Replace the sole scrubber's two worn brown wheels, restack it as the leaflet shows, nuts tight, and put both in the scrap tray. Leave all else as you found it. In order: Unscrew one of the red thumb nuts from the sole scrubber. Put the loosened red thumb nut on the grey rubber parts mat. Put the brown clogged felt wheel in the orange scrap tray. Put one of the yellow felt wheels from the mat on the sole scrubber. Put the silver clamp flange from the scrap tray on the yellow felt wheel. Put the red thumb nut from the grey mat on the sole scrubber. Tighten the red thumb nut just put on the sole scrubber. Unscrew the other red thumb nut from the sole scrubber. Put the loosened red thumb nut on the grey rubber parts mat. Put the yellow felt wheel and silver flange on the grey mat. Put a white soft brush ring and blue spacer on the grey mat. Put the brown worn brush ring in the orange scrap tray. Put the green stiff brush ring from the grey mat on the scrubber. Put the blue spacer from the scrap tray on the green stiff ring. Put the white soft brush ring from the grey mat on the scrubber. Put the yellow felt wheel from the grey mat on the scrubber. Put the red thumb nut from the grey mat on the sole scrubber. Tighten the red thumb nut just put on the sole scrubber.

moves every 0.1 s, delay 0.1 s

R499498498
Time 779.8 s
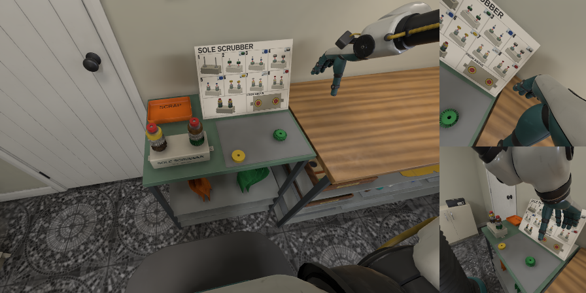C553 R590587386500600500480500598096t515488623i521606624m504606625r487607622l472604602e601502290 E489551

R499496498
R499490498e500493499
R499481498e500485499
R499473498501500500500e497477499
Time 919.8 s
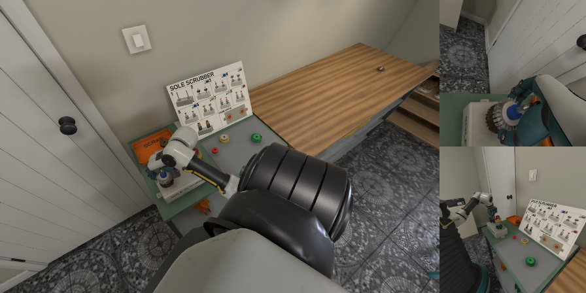C552 R452656339500600500400500498050t515515625i524579626m506579625r490540563l479540557e539628299 E443552

R499495499r500500497l500500498
R499481499t501512499r500500497l500500498
R499464499
R498450499r500501498l500501498
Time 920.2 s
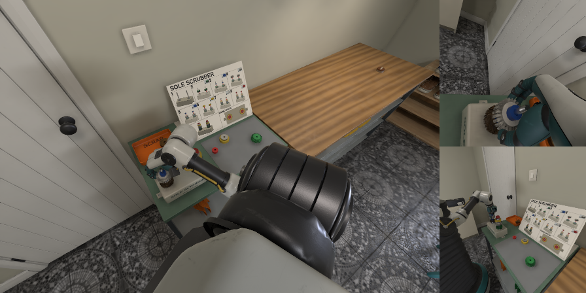C552 R452652339500600500400500498049t515514625i524579625m506578625r490540559l479540554e539628300 E443552

R499446500500501500500
R501452503500508500500
R504464506499514500500r500501499l500501499
R509475512499517499500
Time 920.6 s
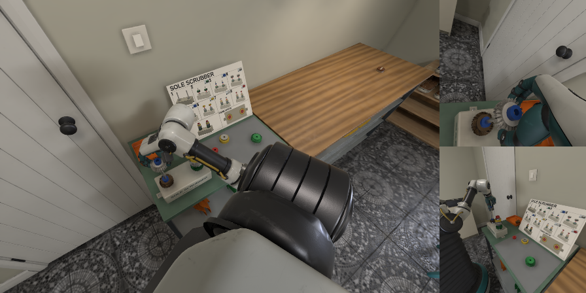C552 R452633340500600500400500505049t515514625i523578625m506578625r490541558l478541552e538624310 E443552

R513482518500517499500
R517490523500519500500r499501499l500500499
R518496526500520500500
R519501528500520500500
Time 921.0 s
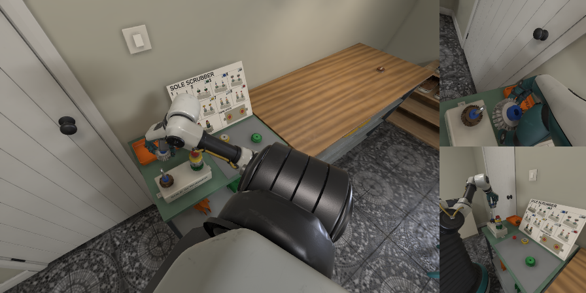C552 R458627348500600499404500530049t515514625i523578625m506578625r490542556l478542551e546617319 E443552

R518505529501520500500
R517508528501520500500
R517509527500521500500
R517508527500521500500
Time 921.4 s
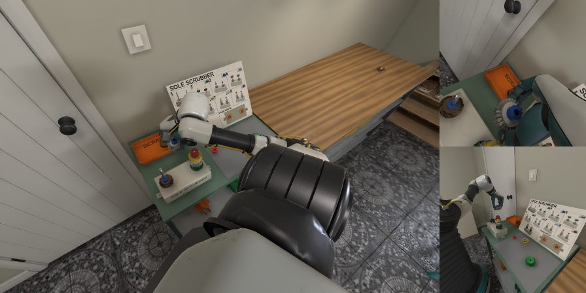C552 R465630360500600500416500555049t515514625i523578625m506578625r490542556l478542551e559605326 E443552

R517507527501520500500
R517508528501520500500
R518509528500521499500
R518509528500521500500
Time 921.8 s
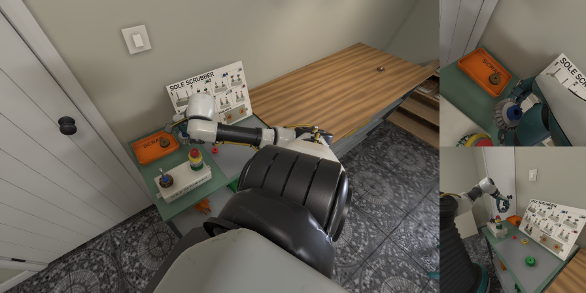C552 R472633371500600499435500576049t515514625i523578625m506578625r490542556l478542551e565597330 E443552

R518509527500520500500
R519509527501520499500
R520509527501521499500
R521509527500521500500
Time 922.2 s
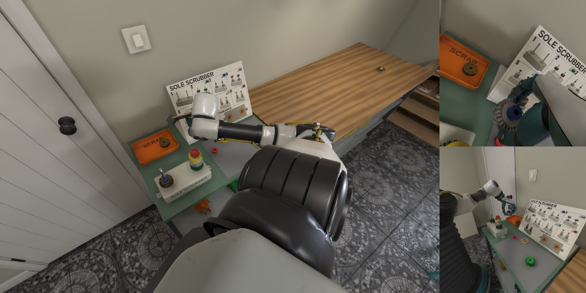C552 R480638383500600499459501591049t515514625i523578625m506578625r490542556l478542551e566595331 E443552

R521509526500520500500
R522510525500520499500
R521511524501520499500
R522512523501521500500
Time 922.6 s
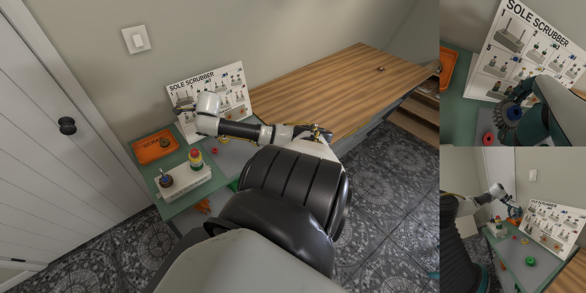C552 R489642394500600499487501599049t515514625i523578625m506578625r490542556l478542551e565596331 E443552

R523514522501521500500
R525514522500520500500
R527515523500517499500
R533518526500510499500
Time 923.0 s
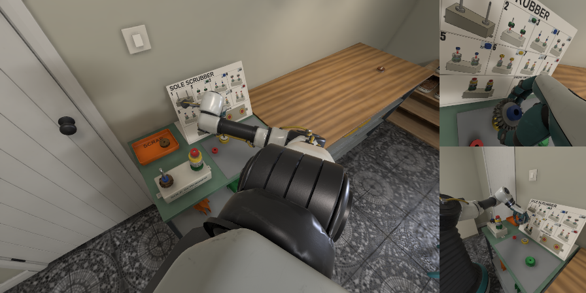C552 R499648403499600499515501599049t515514625i523578625m506578625r490542556l478542551e562600329 E443552

R540523527501504500500
R546526527501501500500
R547529525
R540534520
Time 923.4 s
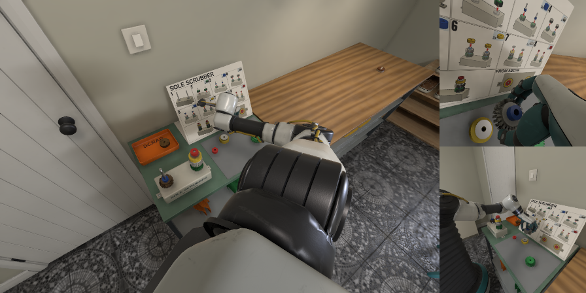C552 R515658414500600499521501598049t515514625i523578625m506578625r490542556l478542551e565596331 E443552

R531539515
R518542508
R507540502
R500528498
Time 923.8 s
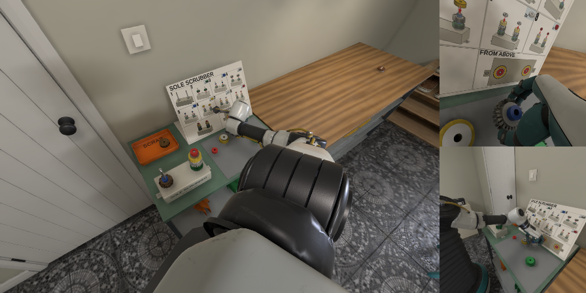C552 R527674420499600499521501598049t515514625i523578625m506578625r490542556l478542551e562601328 E443552

R498513497t500509499i500496500m500496499
R498504498t500503500i500499500m500499500
R499502498t500499500i500501500m500501500
Rt500496500i500503500m500503500
